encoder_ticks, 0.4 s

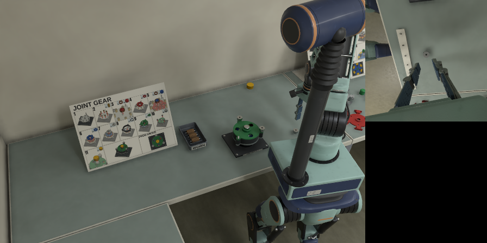R joints 23 24 6 137 -9 20 59, 340 -98 88, 0 -1 -100, 93 37 0, 40. Torso joints 396. Base. Camera -816 629 1224, 73 -11 -67, -16 -99 -2
2308,2317,2118,3606,1949,2271,2724,40,396,0,0,2048

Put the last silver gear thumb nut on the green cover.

2327,2365,2168,3619,1825,2215,2508,40,396,0,0,2048
